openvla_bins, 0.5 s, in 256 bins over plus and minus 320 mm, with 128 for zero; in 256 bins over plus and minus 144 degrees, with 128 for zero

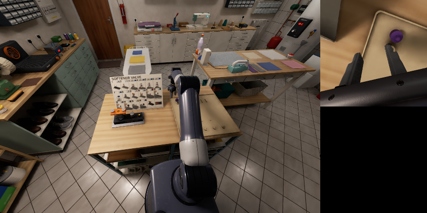R 118 -101 953, 0 67 75, 73 -51 46, 42. Base. Head -8 49. Camera 754, 0 -66 -75

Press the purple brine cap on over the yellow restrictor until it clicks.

145 129 146 128 131 131 96 128 128 128 128 128
